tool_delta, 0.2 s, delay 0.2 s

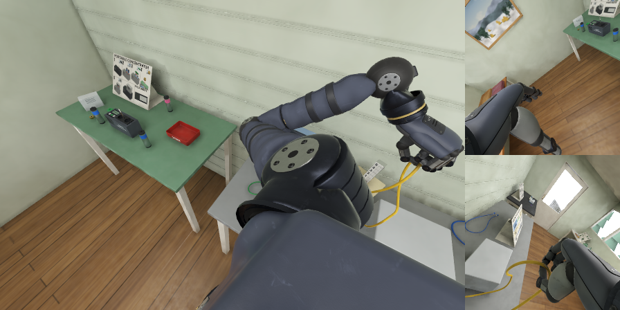R 417 340 250, 20 97 -16, 70 -26 -67, 0, tips 17 41 107, 19 50 108, 7 45 63, -11 43 56, -22 42 51. L -438 271 -60, 0 100 0, 85 0 -53, 96, tips 15 12 123, 21 -106 124, 4 -106 125, -13 -107 122, -28 -104 102. Base. Head -58 50. Camera 847, 0 77 64, 100 0 0

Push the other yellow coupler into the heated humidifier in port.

R473502519497498501501t502509494i502492494m500500501r501499500l501499501 L500500500 B500500500 E501500
